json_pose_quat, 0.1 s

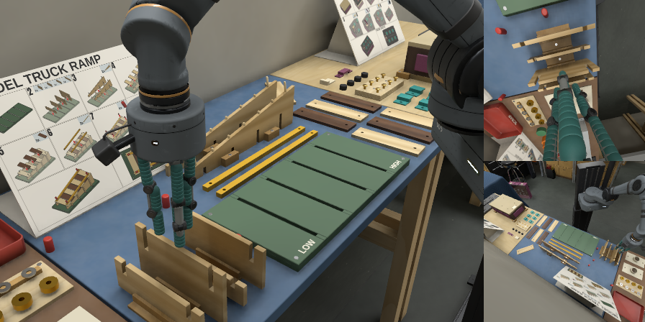R 582 116 127, 0 0 -100, -99 17 0, 34. Base. Camera 487 691 572, -1 -87 -50, -100 1 0
{"arm": {"position": [0.582, 0.116, 0.127], "rotation": [0.001, -0.644, 0.765, -0.002], "gripper": 0.034}, "base": [0.000, 0.000, 0.000]}

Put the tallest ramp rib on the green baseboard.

{"arm": {"position": [0.583, 0.117, 0.122]}}
